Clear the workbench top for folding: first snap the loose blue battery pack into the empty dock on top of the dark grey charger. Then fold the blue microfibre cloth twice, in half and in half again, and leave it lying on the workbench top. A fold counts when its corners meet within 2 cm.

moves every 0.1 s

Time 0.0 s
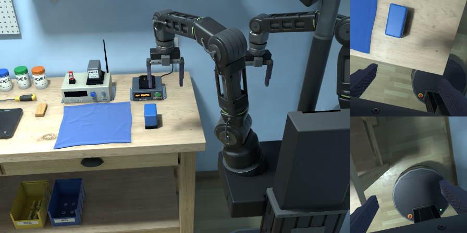C534 R577699591500600500600500508110e640616537 L486686570500600500600500508110e534613501

R501499499 L501499499
L499503501502500500500
L494510505505500500492
L489520511509500501500
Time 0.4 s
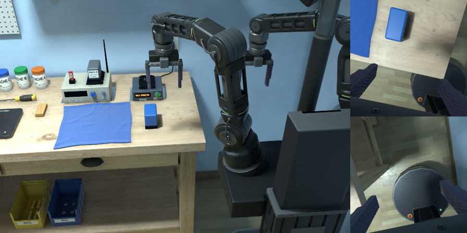C534 R577699591500600500600500508110e640616537 L484690572500600505600500508106e534613501

L484529515513500501486
L480534518515500501500
L478536520517500502494
L478538521517500502500
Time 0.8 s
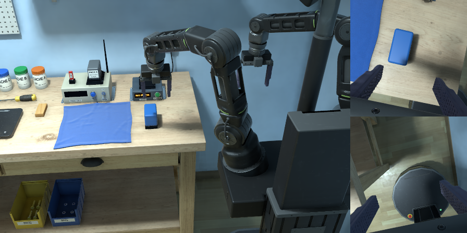C534 R577699591500600500600500508110e640616537 L475705581498596527600500508090e530614501

L479539521517500502497
L484538518515499502500
L490536515512499501500
L495529511509500501500
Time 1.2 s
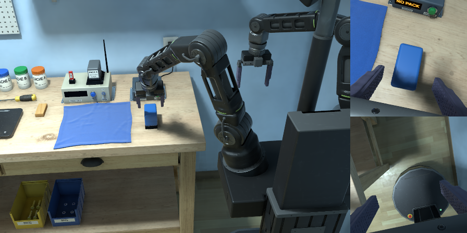C534 R577699591500600500600500508110e640616537 L468722589497589545600499508087e521616505

L498520506
L501510503502500501500
L502502501502500501503
hold
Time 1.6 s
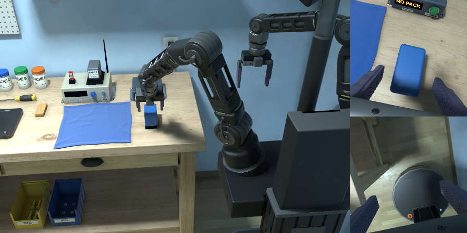C534 R577699591500600500600500508110e640616537 L468726590496587549600500508087e517618507

L501499499
hold
L501499499500500500496
hold
hold
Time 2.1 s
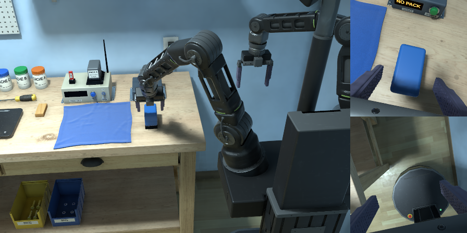C534 R577699591500600500600500508110e640616537 L468726590496587549600500508090e517618506

L501499499500500500507
hold
L502498499
hold
L502498499
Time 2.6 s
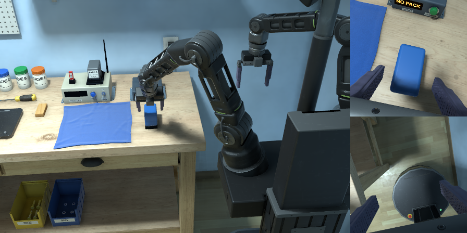C534 R577699591500600500600500508110e640616537 L468726590496587549600500508086e518617506

hold
hold
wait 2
L501506503500500500503
L500513507500500500495
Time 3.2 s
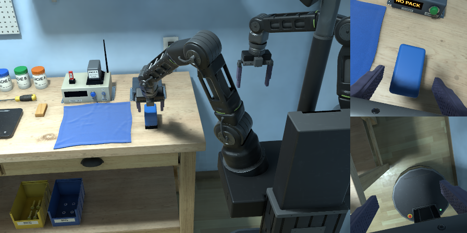C534 R577698591500600500600500508110e640616537 L468727590496587549600500508086e517618507

L500519510
L499522512500499501492
L499522513
L500520511
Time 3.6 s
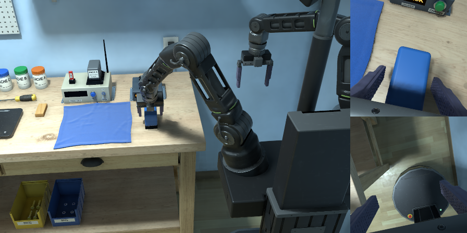C534 R577699591500600500600500508110e640616537 L467738597496588548600500509079e509622513

L501514508
L501508504500500500500
L501503501
hold
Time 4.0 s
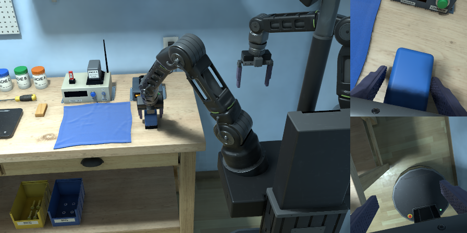C534 R577699591500600500600500508110e640616537 L467742598496588548600500509078e506624516

hold
L500498499500500500460
L500499499500500500460
L501499499500500500460
hold
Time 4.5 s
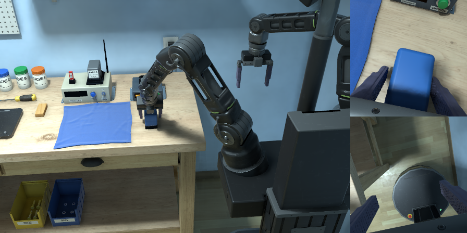C534 R577699591500600500600500508110e640616537 L467742598496588548600500509069e505624516

L502498499500500501460
L501499499500500501460
L501499499500500500460
L501499500500500500490
